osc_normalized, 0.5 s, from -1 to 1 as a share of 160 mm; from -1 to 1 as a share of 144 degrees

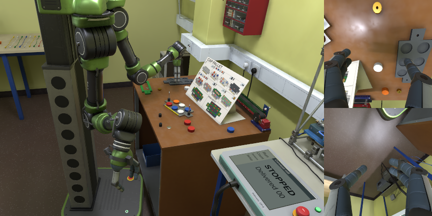R 207 -466 117, 16 0 -99, 55 83 9, 50, tips 0 -34 146, 12 33 146, -12 33 146. L 454 553 101, 1 -6 -100, -4 100 -6, 122, tips 0 70 145, 12 -69 147, -12 -69 146. Base. Camera 294 -1140 826, 4 86 -50, 100 -2 4

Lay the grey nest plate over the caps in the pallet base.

[-0.001, 0.002, 0.001, 0.000, 0.000, 0.000, 0.21, 0.000, 0.000, 0.000, 0.000, 0.000, 0.000, 0.000, 0.000, 0.000, 0.163, 0.593, -0.192, 0.009, 0.006, 0.038, -0.94, 0.000, 0.000, 0.000, 0.000, 0.000, 0.000, 0.000, 0.000, 0.000, 0.000, 0.000, 0.000]
